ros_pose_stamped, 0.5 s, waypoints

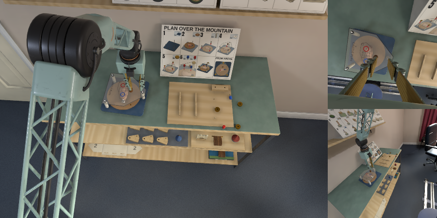R 895 -115 952, 1 0 -100, 1 -100 0, 44. Base. Camera 219 -289 2021, 46 2 -89, 6 -100 1
pose: {position: {x: 0.8951, y: -0.1149, z: 0.9517}, orientation: {x: 1.000, y: 0.003, z: 0.004, w: 0.002}}
gripper: {position: 0.0437}
base: {forward: 0.0000, left: 0.0000, turn_left: 0.000}

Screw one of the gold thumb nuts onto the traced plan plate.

pose: {position: {x: 0.8740, y: -0.2994, z: 0.9510}, orientation: {x: 0.966, y: 0.260, z: 0.000, w: 0.001}}
base: {forward: 0.0000, left: 0.0002, turn_left: 0.000}
